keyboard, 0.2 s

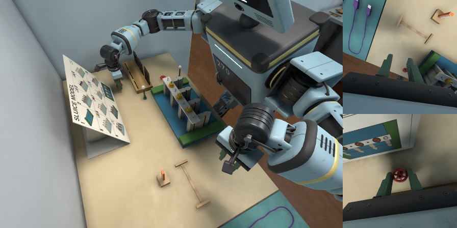R -295 727 771, 0 100 0, -44 0 90, 36. L 184 525 219, 1 100 1, -66 0 75, 36. Base. Camera 757, 1 79 61, 100 -1 0

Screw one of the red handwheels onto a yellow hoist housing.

R> r41 w1 x36
